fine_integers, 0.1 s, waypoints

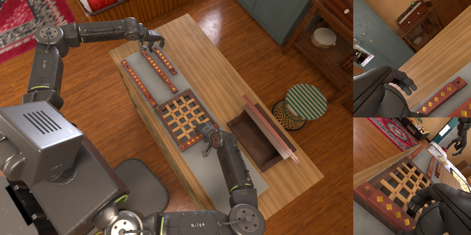R 484 -115 84, 0 -2 -100, 17 99 -2, 39, tips 12 13 105, 20 65 105, 5 66 105, -8 34 55, -18 33 50. L 616 339 153, 0 0 -100, -99 14 0, 39, tips 12 -14 105, 20 -66 105, 5 -66 105, -8 -34 55, -17 -33 50. Base. Camera 215 -252 1041, 24 27 -93, 74 -68 -1
48352,-11548,8369,2623,31285,-251,3936,1228,1338,10461,1992,6500,10502,514,6567,10491,-812,3375,5522,-1805,3278,4995,61598,33948,15290,-20607,23689,6,3937,1216,-1368,10479,1951,-6573,10525,525,-6558,10513,-838,-3362,5544,-1742,-3276,4964,0,0,0

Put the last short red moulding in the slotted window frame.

47897,-14807,11462,2446,31384,-382,4028,1218,1344,10464,1985,6525,10489,454,6611,10476,-815,3381,5559,-1776,3281,5028,62285,33877,13531,-20513,23783,62,3858,1226,-1355,10479,1948,-6579,10522,519,-6507,10507,-885,-3381,5487,-1787,-3272,4929,-2,2,1
